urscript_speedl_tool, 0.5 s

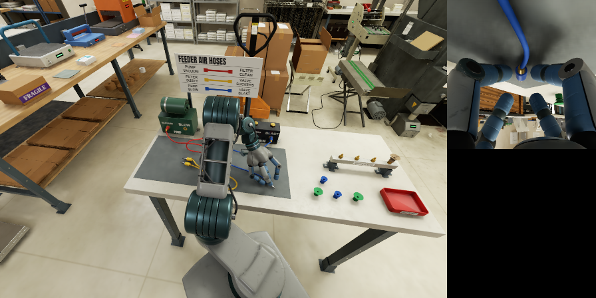R 201 671 459, 45 76 -47, 88 -46 10, 40, tips 0 -30 158, 30 0 158, 0 29 157, -29 0 157. Base. Head -27 46. Camera 705, 0 72 69, 100 0 0

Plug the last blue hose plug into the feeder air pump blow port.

speedl(in_tool([0.008, -0.010, 0.015, -0.02, -0.01, -0.01]), a=5)
rq_move(247)
set_thumb([0.000, 0.041, -0.015])
set_index([-0.056, 0.000, -0.023])
set_middle([0.000, -0.051, -0.022])
set_ring([0.052, 0.000, -0.022])
set_base([0.000, 0.000, 0.000])
set_head([0.00, 0.00])
